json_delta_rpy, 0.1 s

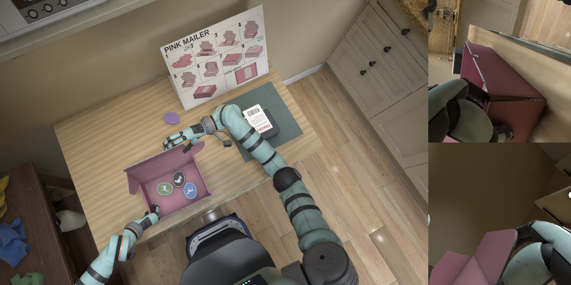R 506 -35 1111, -12 80 -59, 15 60 79, 71, tips 16 -3 105, 16 80 105, 3 81 105. L 384 155 916, 51 -2 -86, 3 100 -1, 3, tips 10 -31 104, 17 -46 104, 0 -47 104. Base. Camera 262 -54 1940, 24 -12 -96, -45 -89 0

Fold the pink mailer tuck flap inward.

{"right": {"position": {"x": -1.0, "y": 0.2, "z": -0.2}, "rotation": {"roll": -0.2, "pitch": -2.8, "yaw": 0.0}, "grip": 0.86}, "left": {"grip": 0.00}}
